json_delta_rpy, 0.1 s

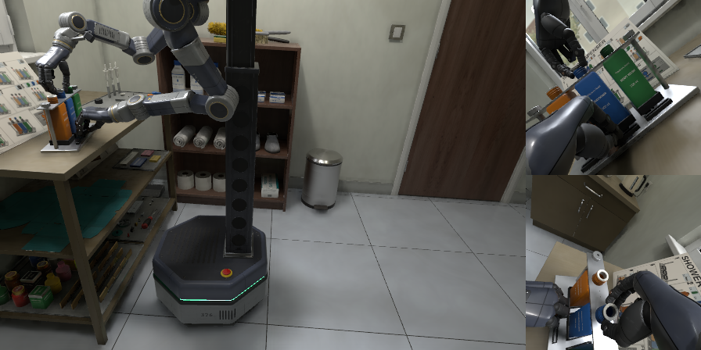R 502 46 936, 1 1 -100, 43 90 1, 23, tips 15 26 124, 24 64 126, 6 63 125, -10 41 62, -22 39 56. L 438 51 790, 58 -2 -82, -82 2 -58, 0, tips 12 -49 121, 21 -48 125, 4 -53 127, -12 -47 121, -28 -49 110. Base. Camera -144 1173 1199, -5 -89 -45, -100 3 5

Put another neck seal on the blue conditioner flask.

{"right": {"grip": 0.33, "thumb": {"thumb_x": -0.1, "thumb_y": -3.6, "thumb_z": 0.0}, "index": {"index_x": 0.0, "index_y": 3.8, "index_z": 0.0}, "middle": {"middle_x": 0.0, "middle_y": 4.8, "middle_z": 0.0}}}
